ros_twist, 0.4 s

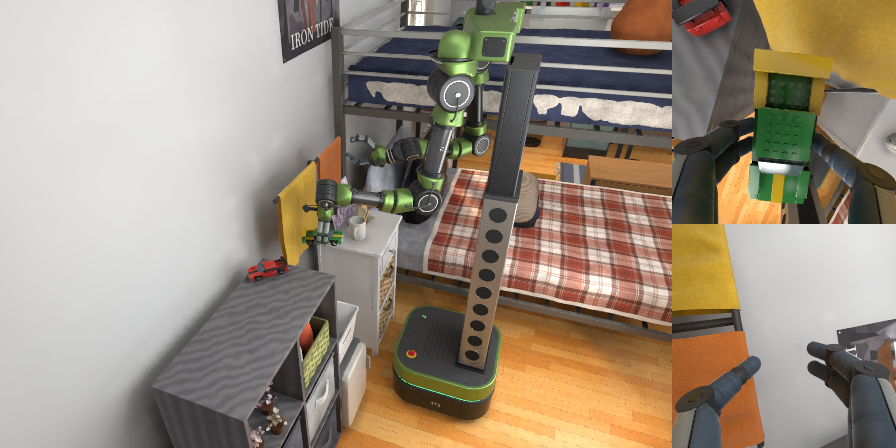R 474 47 1239, 92 25 31, -30 -8 95, 50, tips 0 -34 146, 12 33 147, -12 33 147. L 473 360 1013, 12 5 -99, 28 -96 -1, 55, tips 0 36 145, 12 -36 146, -12 -37 146. Camera -140 1653 1985, 33 -77 -54, -93 -38 -3

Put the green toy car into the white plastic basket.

right_twist: {linear: {x: 0.000, y: -0.001, z: 0.000}, angular: {x: 0.00, y: 0.00, z: 0.00}}
right_gripper: {position: 0.050}
right_thumb: {thumb_x: 0.000, thumb_y: 0.000, thumb_z: 0.000}
right_index: {index_x: 0.000, index_y: 0.000, index_z: 0.000}
right_middle: {middle_x: 0.000, middle_y: 0.000, middle_z: 0.000}
left_twist: {linear: {x: 0.009, y: -0.094, z: -0.010}, angular: {x: 0.00, y: -0.03, z: -0.49}}
left_gripper: {position: 0.040}
left_thumb: {thumb_x: 0.000, thumb_y: 0.000, thumb_z: 0.000}
left_index: {index_x: 0.000, index_y: 0.000, index_z: 0.000}
left_middle: {middle_x: 0.000, middle_y: 0.000, middle_z: 0.000}
